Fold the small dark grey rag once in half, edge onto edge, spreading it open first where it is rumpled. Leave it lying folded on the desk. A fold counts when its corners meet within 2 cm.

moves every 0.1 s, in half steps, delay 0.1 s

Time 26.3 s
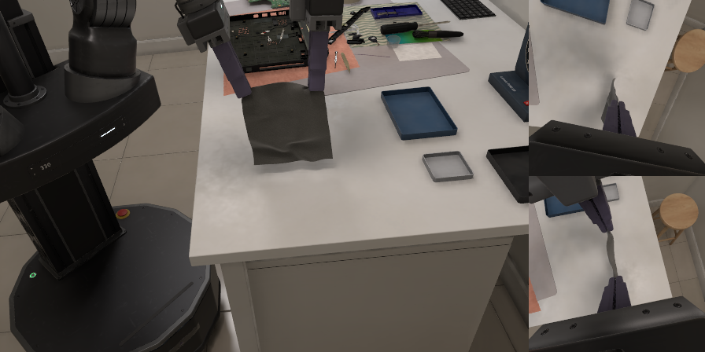C540 R489598414530595492507490401002e388515397 L518599415493598483507483402002e458516481

R498512452472500498500 L499516462481500498500
R497524486481500498500 L497528495488500499500
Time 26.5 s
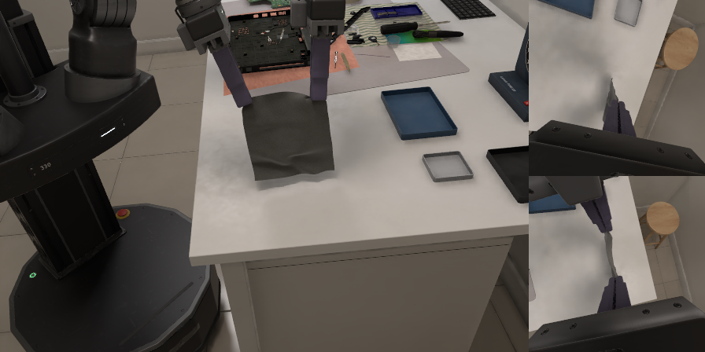C540 R489599408530593481507478403002e388515399 L518600410493597476507476403002e459516480

R495536518 L495536527
R495544538 L495540543
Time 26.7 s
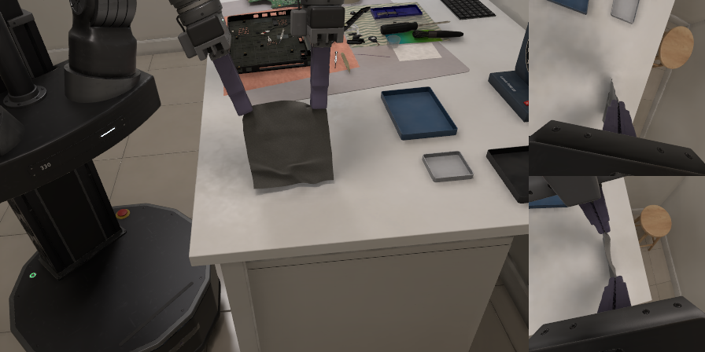C540 R489602408531592476507473404002e389515401 L518604410493596473506473404002e459516481

R495544547 L495542547
R494546550 L495544549
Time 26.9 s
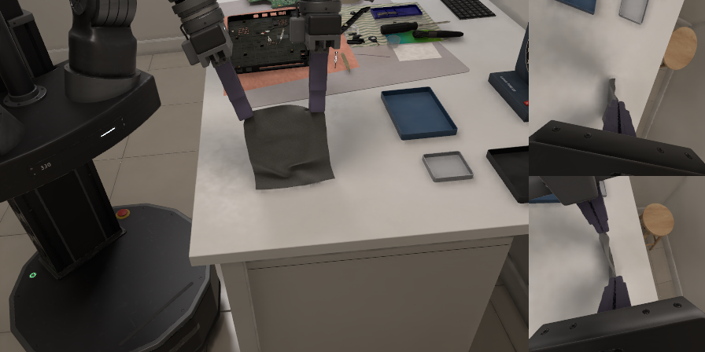C540 R489607412531592476507473404002e391516403 L517609415494596472506473404002e459516484

R494546550 L495546549
R494546550 L495546547502500499500
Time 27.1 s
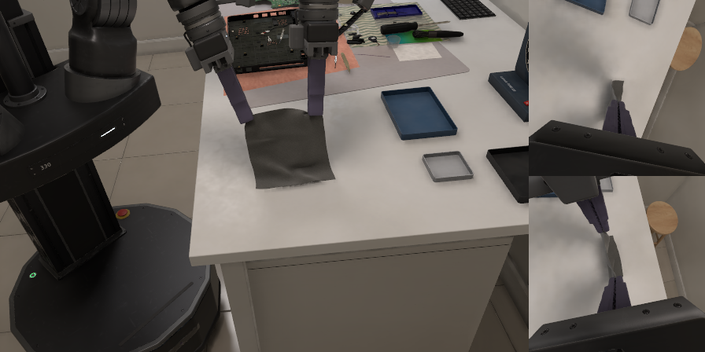C540 R488612418531592476507473404002e393517405 L517614421494596472507472404002e459515486

R494548550504500498500 L495546549504500500500
R493550548511500499500 L495548549512500501500
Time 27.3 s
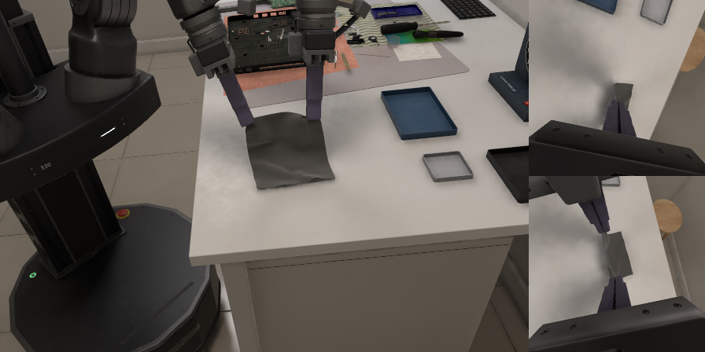C540 R488618424531592476507473404002e396518408 L517619426494596473506473404002e459515488

R495552547516500501500 L493550548516500501500
R495552547518500500500 L495552547518500500500
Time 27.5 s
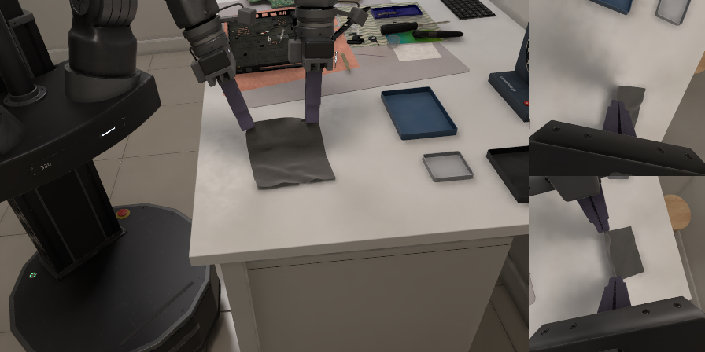C540 R487624429531593480507477403002e398520410 L516625432493597478507478403002e460516488

R495552549518500500500e523522493 L495550547518500500500
R494548550518500500500 L495546547518500500500
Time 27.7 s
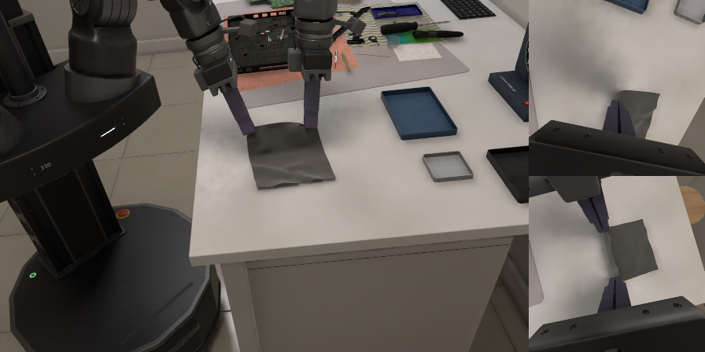C540 R487630434530594487507484402002e400522411 L516631437493598484506485401002e461517487

R495542547518500500500 L495542547516500501500
R495532543516500501500 L495530540513500500500
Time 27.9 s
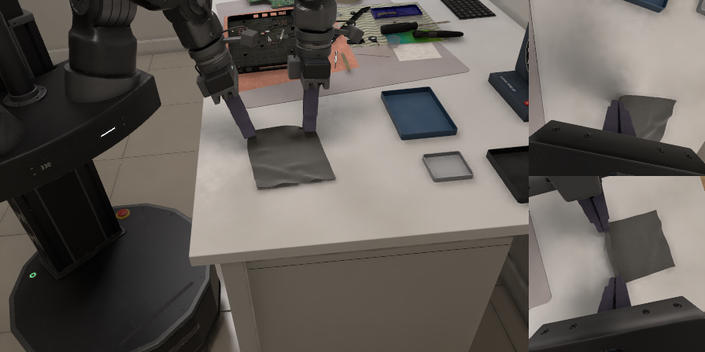C540 R486635440530595493507490401002e403524410 L516636442492599491507491401002e462518485

R496520533512500501500 L496518533513500500500
R497508517507500501500 L497506517
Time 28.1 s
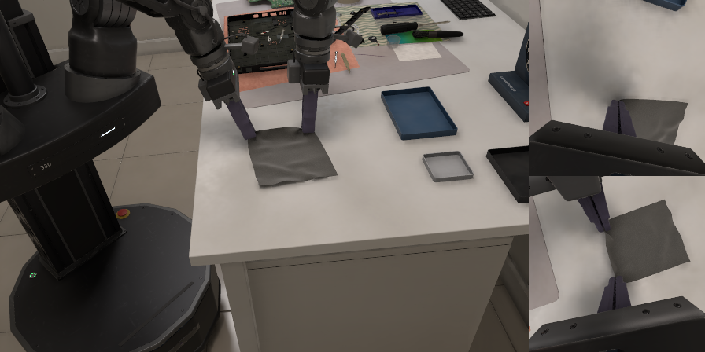C540 R486639444529596498507496400002e405526410 L515639447492600495507496400002e463519485

L498500505
hold
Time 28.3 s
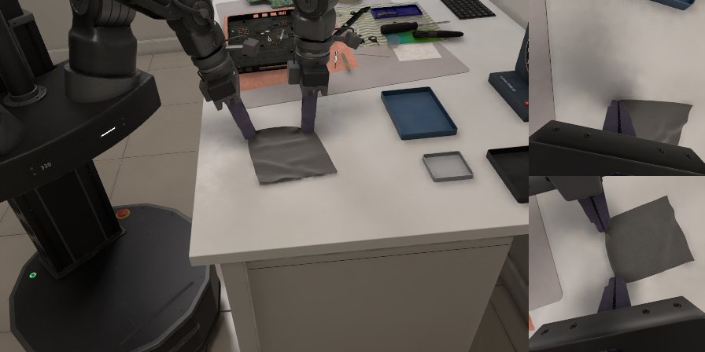C540 R486639445529596500507498400002e405527410 L515640448492600498506498400002e464519484

hold
R497484495502498499500 L497486495
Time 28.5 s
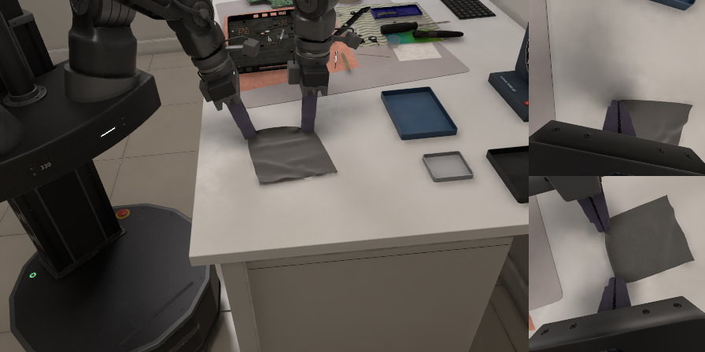C540 R486639446529596500507498400002e406527410 L515640448492600498506498400002e464519484

R499470489 L499472489502498499500
R502462481504500500500 L502462481
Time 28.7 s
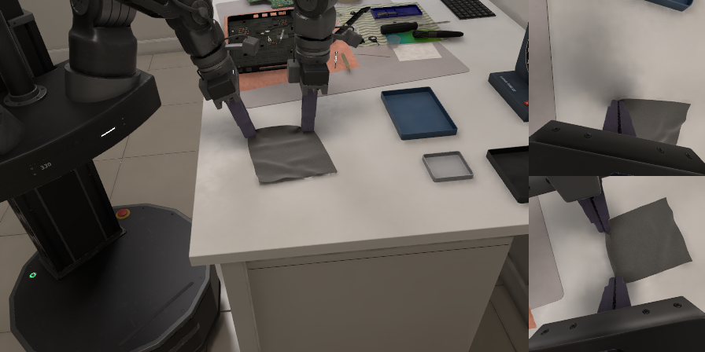C540 R486637445529596501507498400002e405527409 L515638447492600498507498400002e463519484

R505458473507500501500 L502460477503500501500
R505460469509500500500 L503464470505500502500
